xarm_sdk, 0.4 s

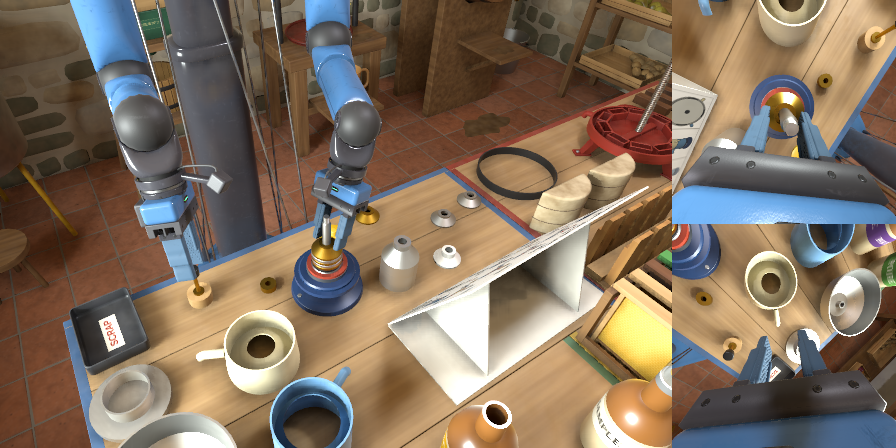R 455 -253 222, 34 -3 -94, 82 -48 31, 39. L 448 6 141, 11 -31 -94, -94 -34 0, 39. Base. Camera 987 -316 776, -61 38 -69, 52 85 1
right.set_servo_cartesian([455.2, -252.8, 222.4, 161.6, -7.8, 62.0])
right.set_gripper_position(349)
left.set_servo_cartesian([447.5, 6.1, 141.3, 179.9, -19.5, -70.4])
left.set_gripper_position(356)
base.move(0.0, 0.0, 0.0)

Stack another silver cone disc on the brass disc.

right.set_servo_cartesian([454.9, -252.7, 222.7, 161.6, -7.8, 62.1])
left.set_servo_cartesian([445.2, 13.2, 150.9, 180.0, -19.5, -70.4])
base.move(0.2, -0.2, 0.0)
